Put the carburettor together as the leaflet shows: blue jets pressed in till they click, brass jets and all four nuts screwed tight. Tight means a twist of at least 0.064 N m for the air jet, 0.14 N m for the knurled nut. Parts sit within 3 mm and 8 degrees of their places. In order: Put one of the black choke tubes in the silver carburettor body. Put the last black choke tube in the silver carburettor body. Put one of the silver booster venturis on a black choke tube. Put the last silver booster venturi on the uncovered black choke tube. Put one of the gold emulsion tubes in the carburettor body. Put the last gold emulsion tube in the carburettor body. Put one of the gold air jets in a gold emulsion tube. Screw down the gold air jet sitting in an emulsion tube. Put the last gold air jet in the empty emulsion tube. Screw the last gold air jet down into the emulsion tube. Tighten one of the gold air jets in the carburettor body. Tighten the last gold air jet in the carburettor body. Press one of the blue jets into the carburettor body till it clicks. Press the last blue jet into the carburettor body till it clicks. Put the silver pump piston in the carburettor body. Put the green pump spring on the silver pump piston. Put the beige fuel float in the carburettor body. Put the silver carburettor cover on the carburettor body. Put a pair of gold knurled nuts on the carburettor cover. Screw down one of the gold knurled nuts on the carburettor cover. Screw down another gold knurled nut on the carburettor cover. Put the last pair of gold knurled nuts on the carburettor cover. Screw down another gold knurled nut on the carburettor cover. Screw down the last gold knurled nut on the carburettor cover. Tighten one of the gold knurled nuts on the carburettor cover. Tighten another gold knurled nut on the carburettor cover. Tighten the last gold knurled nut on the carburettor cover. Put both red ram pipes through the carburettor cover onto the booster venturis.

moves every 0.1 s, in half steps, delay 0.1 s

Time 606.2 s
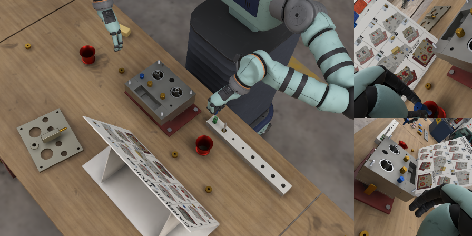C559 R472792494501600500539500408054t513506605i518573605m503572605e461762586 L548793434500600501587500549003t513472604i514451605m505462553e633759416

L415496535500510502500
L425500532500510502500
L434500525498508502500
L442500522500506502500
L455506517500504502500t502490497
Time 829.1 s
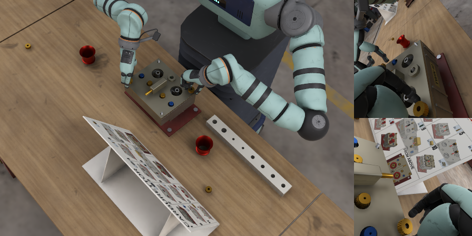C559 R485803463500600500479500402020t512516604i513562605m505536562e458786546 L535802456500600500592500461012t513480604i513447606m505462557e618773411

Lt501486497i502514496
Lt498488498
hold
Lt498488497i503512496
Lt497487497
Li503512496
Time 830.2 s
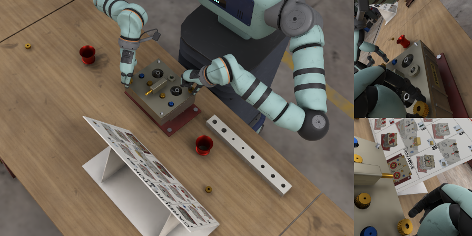C559 R485803463500600500479500402020t512516604i513562605m505536562e458786546 L535802456500600500592500461002t504473604i522454606m505462557e618773411

Lt495501500i504498500
Lt496503500i503497500
Lt501505500i499495500
Lt508507500i493493500
Lt512506500i488494500
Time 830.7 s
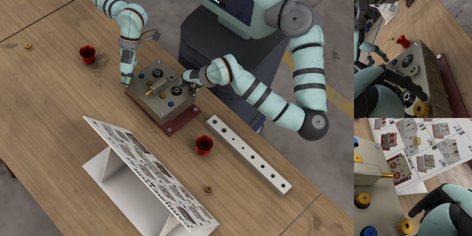C559 R485803463500600500479500402020t512516604i513562605m505536562e458786546 L535803456500600500592500461009t503477605i523449606m505462557e618773411

Lt512503500i490497500
Lt507498499i494503499
Lt503491498i499510498
Lt501487497i501514497
Lt498488498i502512497
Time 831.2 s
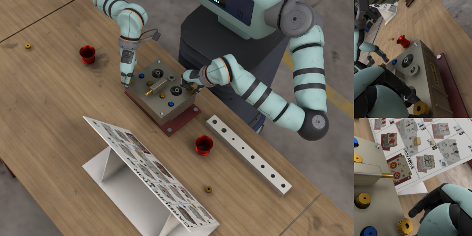C559 R485803463500600500479500402020t512516604i513562605m505536562e458786546 L535803456500600500592500461008t513477604i513450606m505462557e618773411

hold
Lt498488497i502511496
Li503512496
Lt498487497
Lt498486497i504512496
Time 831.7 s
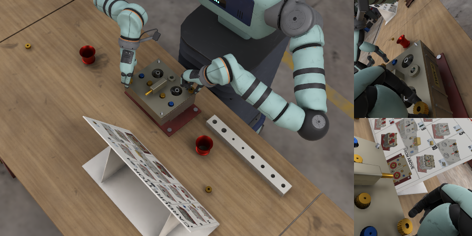C559 R485803463500600500479500402020t512516604i513562605m505536562e458786546 L535802456500600500592500461007t511477604i516451606m505462557e618773411

Lt498486497i502513496
Lt499485498i501513496
Li499513496
Lt497497500i503502500
Lt496500500i504499500
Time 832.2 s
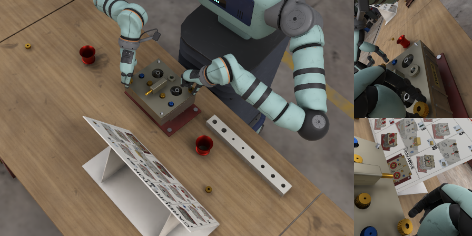C559 R485803463500600500479500402020t512516604i513562605m505536562e458786546 L535802456500600500592500461003t504473605i523454606m505462557e618773411

Lt495501500i504498500
Lt499503500i501496500
Lt505506500i495494500
Lt511507500i489493500
Lt513506500i488495500
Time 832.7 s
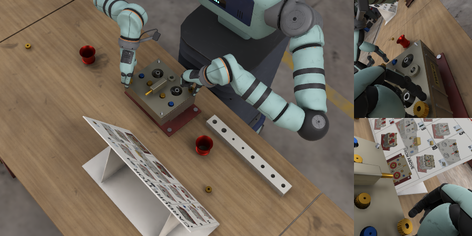C559 R485803463500600500479500402020t512516604i513562605m505536562e458786546 L535802456500600500592500461011t505478605i521448606m505462557e618773411

Lt509501499i492500499
Lt505493498i497507498
Lt502487497i501513497
Lt501486497i502513497
Lt498488498i502512497
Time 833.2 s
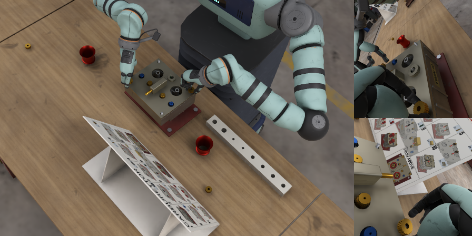C559 R485803463500600500479500402020t512516604i513562605m505536562e458786546 L535802456500600500592500460008t514477604i513450606m505462557e618773411

hold
Lt497488497i502512496
Lt497487497i503512496
Li504512496
Lt498486497
Lt499485497i502513496
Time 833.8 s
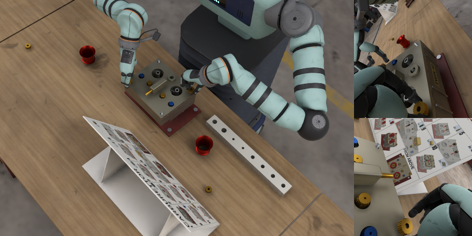C559 R485803463500600500479500402020t512516604i513562605m505536562e458786546 L535802456500600500592500461007t509476604i518451606m505462557e618773411

Lt500485498i500513496
Li499513496
Lt496499500i503501500
Lt495501500i504498500
Lt497503500i503496500
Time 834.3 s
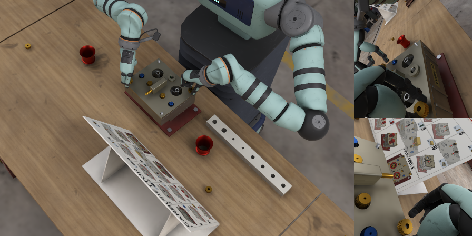C559 R485803463500600500479500402020t512516604i513562605m505536562e458786546 L535802456500600500592500461002t502473605i524454606m505462557e618773411

Lt502505500i498494500
Lt509507500i492493500
Lt513506500i488494500
Lt511503500i490498500
Lt507497499i495504499
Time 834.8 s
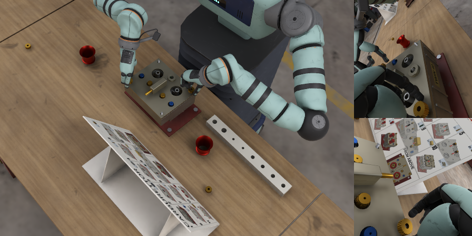C559 R485803463500600500479500402020t512516604i513562605m505536562e458786546 L535802456500600500592500461013t510480605i516446606m505462557e618773411

Lt502490498i499511498
Lt501486497i502514497
Lt498488497i502512497
Lt498488497
Lt498488497i502512496
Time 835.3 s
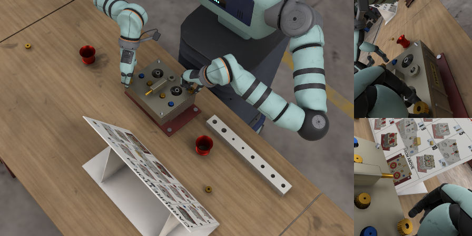C559 R485803463500600500479500402020t512516604i513562605m505536562e458786546 L535802456500600500592500460008t513477604i514450606m505462557e618773411

Lt498487497
Lt498487497i503512496
Lt498486497
Lt498485497i502513496
Lt499485498
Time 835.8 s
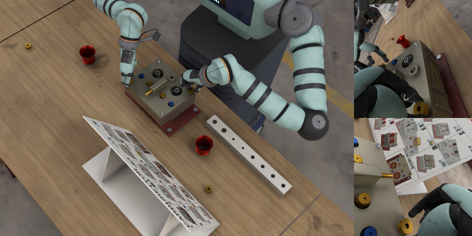C559 R485803463500600500479500402020t512516604i513562605m505536562e458786546 L535802456500600500592500461007t508476604i518451606m505462557e618773411

Li500513496
Lt496497500i504502500
Lt495500499i505499499
Lt496502499
Lt500504500i500496500
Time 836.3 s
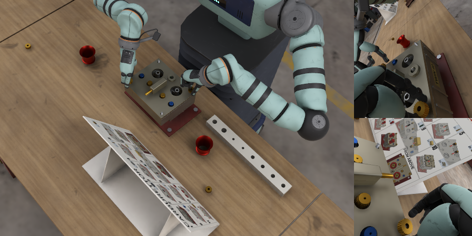C559 R485803463500600500479500402020t512516604i513562605m505536562e458786546 L535802456500600500592500461003t501473604i525453606m505462557e618773411

Lt506507500i494494500
Lt511506500i489494500
Lt512505500i489495500
Lt508499500i493501500
Lt504492499i498508499
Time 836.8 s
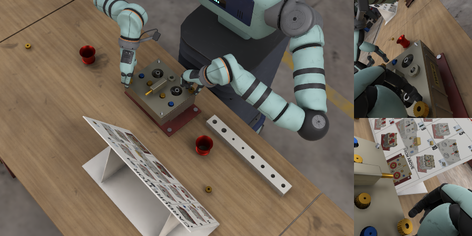C559 R485803463500600500479500402020t512516604i513562605m505536562e458786546 L535802456500600500592500461014t512481604i514446606m505462557e618773411

Lt502486497i501514497
Lt498487497i502513497
hold
Li502512496
Lt498488497i502512496
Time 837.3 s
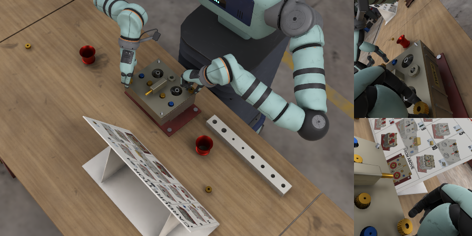C559 R485803463500600500479500402020t512516604i513562605m505536562e458786546 L535802456500600500592500461008t512477604i514451606m505462557e618773411

Lt498487497i503512496
Lt498486497i504512496
Lt498485497
Lt499485498i502513496
Li500513496
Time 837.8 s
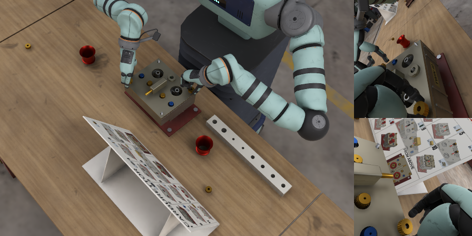C559 R485803463500600500479500402020t512516604i513562605m505536562e458786546 L535802456500600500592500461005t506475605i520452606m505462557e618773411

Lt496497500i503503500
Lt496500500i503500500
Lt495501500i504498500
Lt498503499i501497499
Lt503505500i496494500
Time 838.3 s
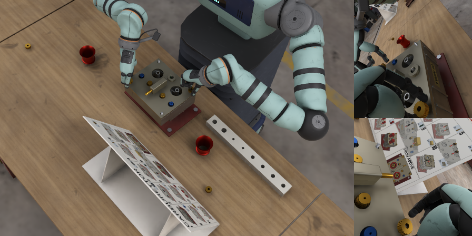C559 R485803463500600500479500402020t512516604i513562605m505536562e458786546 L535802456500600500592500461005t500474605i526452606m505462557e618773411

Lt510507500i490493500
Lt513506500i488494500
Lt511502500i492499500
Lt506495499i497506499
Lt502488498i500512498
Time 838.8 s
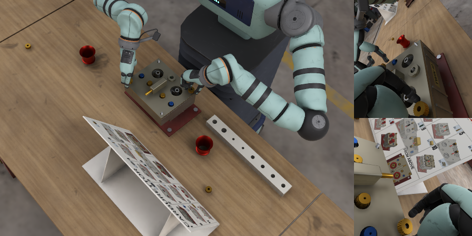C559 R485803463500600500479500402020t512516604i513562605m505536562e458786546 L535802456500600500592500461012t514480605i513447606m505462557e618773411

Lt501486497i502514497
Lt498488497
Li502512496
Lt498488497i502512496
Lt497487497
